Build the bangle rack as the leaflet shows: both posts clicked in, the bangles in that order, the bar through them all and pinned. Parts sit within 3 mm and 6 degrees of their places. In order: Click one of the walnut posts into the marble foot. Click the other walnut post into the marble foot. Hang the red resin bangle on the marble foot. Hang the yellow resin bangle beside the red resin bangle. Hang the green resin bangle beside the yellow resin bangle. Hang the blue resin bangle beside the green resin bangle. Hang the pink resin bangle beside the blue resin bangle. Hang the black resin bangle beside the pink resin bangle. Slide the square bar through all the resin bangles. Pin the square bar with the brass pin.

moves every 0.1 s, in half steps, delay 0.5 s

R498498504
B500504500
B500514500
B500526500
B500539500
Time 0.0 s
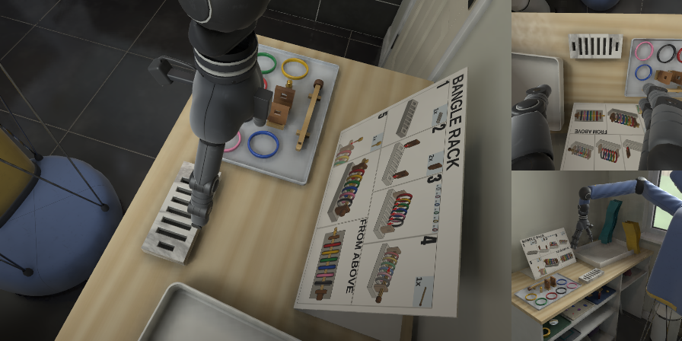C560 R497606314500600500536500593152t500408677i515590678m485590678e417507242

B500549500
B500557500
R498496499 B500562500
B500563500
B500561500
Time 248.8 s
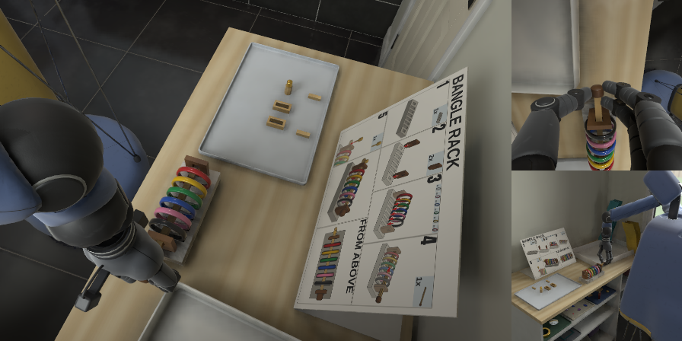C560 R463651286501600501409500541014t500481676i515518678m485517678e372522245

R500496509
hold
hold
hold
hold
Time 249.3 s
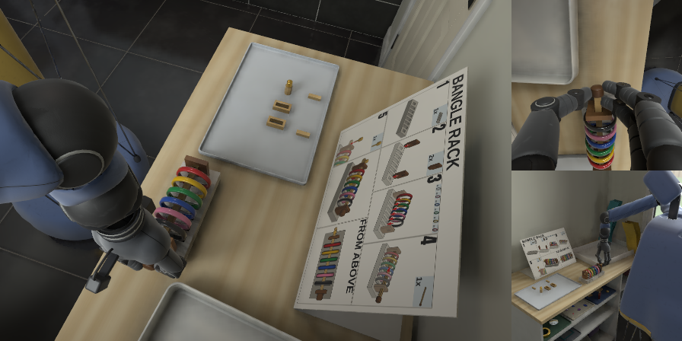C560 R465651291501600501409500541014t500481676i515518678m485517678e376522246

R500496504
hold
R499498506
hold
Rt500513495i500488495m500490496
Rt500504499i500496499m500497499
Rt500499500i500501500m500501500
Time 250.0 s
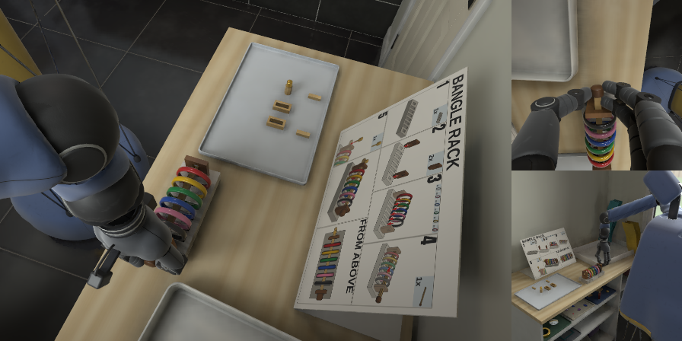C560 R465651292501600501409500541014t500481676i515518678m485517678e376522246

Rt500498500i500502500m500502500
Rt500497500i500503500m500503500
Rt500496500i500504500m500504500
Rt500493500i500507500m500509500
Rm500510500
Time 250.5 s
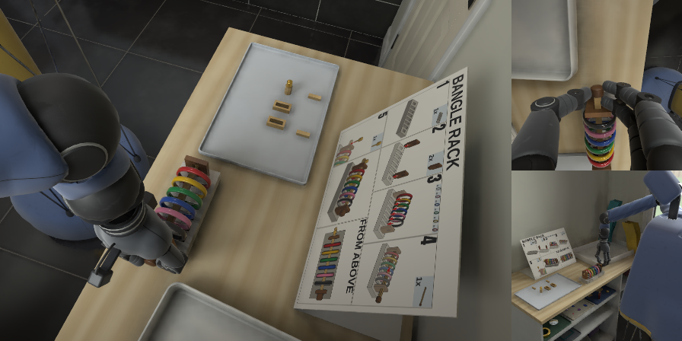C560 R465651292501600501409500541016t500480677i515519678m485518678e376522246

Rm500509500
Rm500506500
Rm500502500
Rm500498500
Rm500497500
R496496498
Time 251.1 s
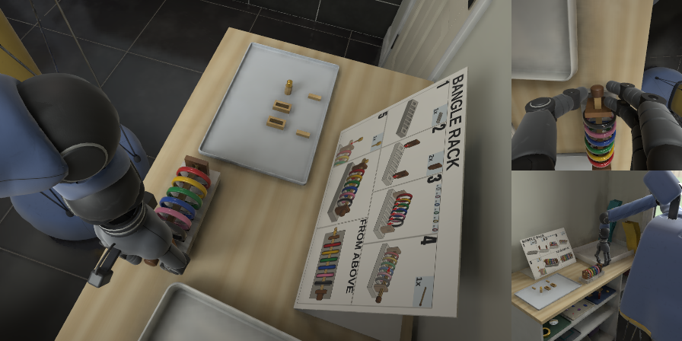C560 R465651292501600501409500541031t500472677i515526678m485526678e376522246

R494496490
R492498480
R489500472
R488498470
R490496470e482498496
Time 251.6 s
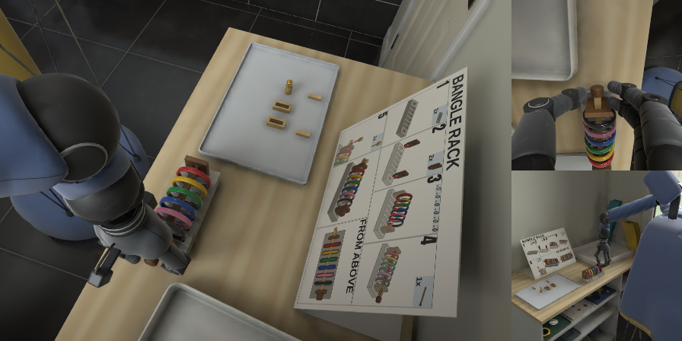C560 R465651292501600501409500541035t500471677i515528678m485529678e376522246

R493496479
R493496487t500501500i500498500m500498500
R498496495t500503499
R503496499t500503500i500497500m500498500
R507496499t500504500i500496500m500496500
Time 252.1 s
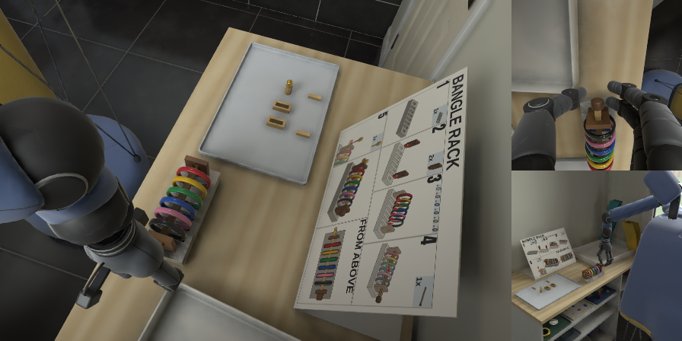C560 R463651286501600501409500541034t500471677i515528678m485528678e372523244

R510496498t500501500i500498500m500499500
R511498496t500508498i500494499m500494499
R511498496t500504500i500495500m500496500
R507498499
R504498500t500502502i500497501m500497501
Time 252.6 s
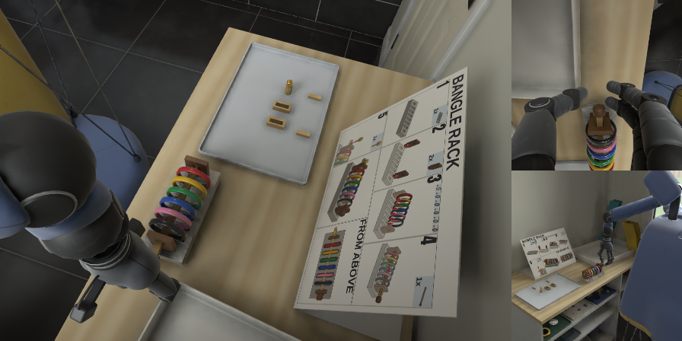C560 R462651282501600501409500541030t500474676i515525678m485526678e370522244

R501498503t500499500i500501500m500500501
R502496505t500505498i500496499m500496499
R502496510t500501500i500499500m500497500
R501496512t500505499i500496499m500496499
R502496514t500509497i500493498m500494498
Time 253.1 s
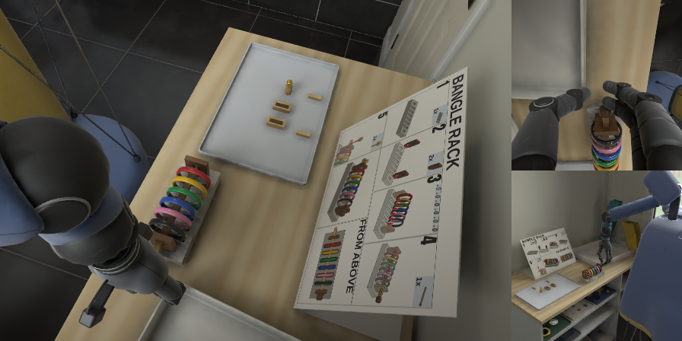C560 R465651281501600501409500541019t500479676i515520678m485521677e372522245

R503496517t500499500i500501500m500500501
R504498520t500496502i500502501m500501501
R504500520
R504498520i500502501m500501500
R504498518t500499500
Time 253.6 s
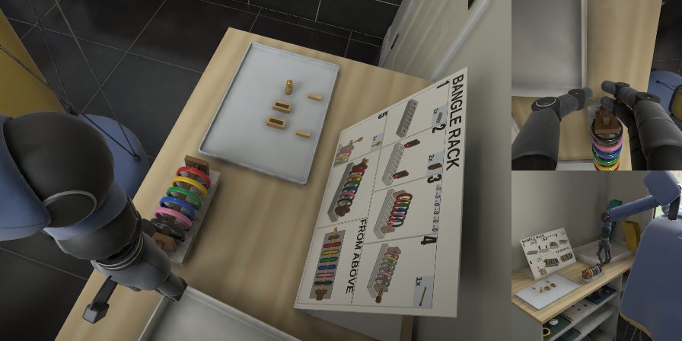C560 R466651282501600501409500541011t500483676i515516677m485517678e373522245

R502498514
R502498510
R502496510500500500500
Rm500502501
hold
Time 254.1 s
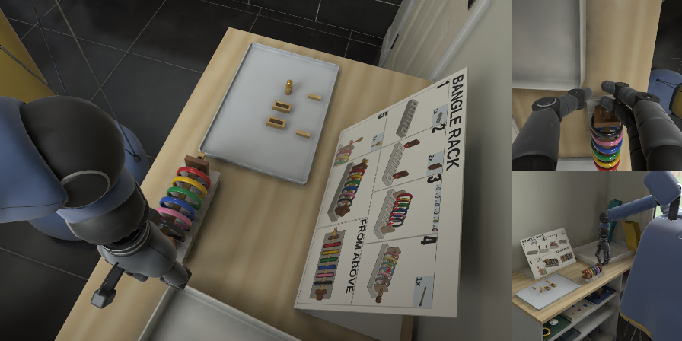C560 R467651287501600501409500541013t500481677i515517678m485517678e375522246

hold
R500494504m500502501
R500494500m500503501
R496494494
R494490490
